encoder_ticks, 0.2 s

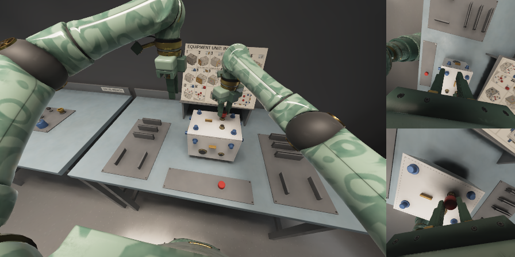R joints 83 -2 -55 47 108 -136 -126, 583 -37 226, -1 0 -100, 62 -78 0, 29. L joints 106 28 -82 84 148 -133 17, 506 150 346, 0 1 -100, 100 1 0, 28. Torso joints 391. Base. Camera 129 15 574, 69 12 -71, 18 -98 0
2994,2020,1418,2586,3275,502,611,29,3258,2372,1118,3003,3727,534,2238,28,391,0,0,2048

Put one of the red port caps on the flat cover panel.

2995,2010,1423,2564,3240,525,567,0,3258,2372,1118,3002,3727,534,2237,28,391,0,0,2048
